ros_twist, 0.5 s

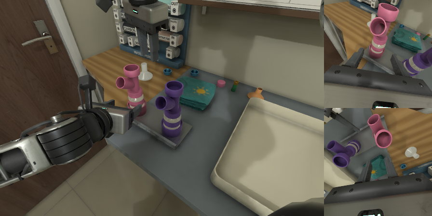R 510 -143 222, 8 -7 -99, 94 33 5, 36. L 459 -45 99, 74 -51 -44, -57 -82 -1, 76. Base. Head -21 43. Camera 117 -30 395, 68 -26 -68, -36 -93 0

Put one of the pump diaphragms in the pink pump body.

right_twist: {linear: {x: -0.003, y: -0.069, z: 0.003}, angular: {x: -0.24, y: 0.01, z: 1.22}}
right_gripper: {position: 0.036}
left_twist: {linear: {x: 0.000, y: 0.000, z: 0.000}, angular: {x: 0.00, y: 0.00, z: 0.00}}
left_gripper: {position: 0.076}
cmd_vel: {linear: {x: 0.000, y: 0.000}, angular: {z: 0.000}}
head: {pan: 0.00, tilt: 0.00}
